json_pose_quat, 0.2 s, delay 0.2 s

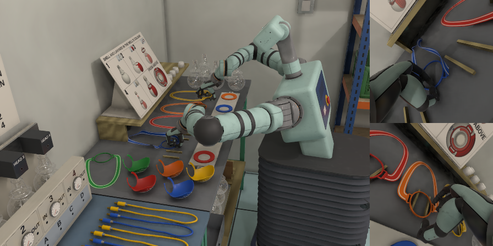R 540 -143 849, 0 0 -100, 99 -11 0, 27, tips 13 12 91, 13 67 91, 5 37 62. L 537 242 798, 0 0 -100, -100 -1 0, 0, tips 13 -33 90, 16 -44 92, 6 -38 53. Base. Camera -48 1399 1596, 37 -80 -47, -92 -40 -5
{"right": {"position": [0.540, -0.143, 0.849], "rotation": [0.001, 0.744, 0.669, 0.001], "gripper": 0.027, "thumb": [0.013, 0.012, 0.091], "index": [0.013, 0.067, 0.091], "middle": [0.005, 0.037, 0.062]}, "left": {"position": [0.537, 0.242, 0.798], "rotation": [0.002, -0.710, 0.704, 0.000], "gripper": 0.000, "thumb": [0.013, -0.033, 0.090], "index": [0.016, -0.044, 0.092], "middle": [0.006, -0.038, 0.053]}, "base": [0.000, 0.000, 0.000]}

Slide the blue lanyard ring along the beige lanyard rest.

{"right": {"position": [0.540, -0.143, 0.850], "middle": [0.006, 0.036, 0.062]}, "left": {"position": [0.525, 0.240, 0.796], "rotation": [0.002, -0.700, 0.714, 0.000], "thumb": [0.017, -0.045, 0.082], "index": [0.019, -0.030, 0.081]}}
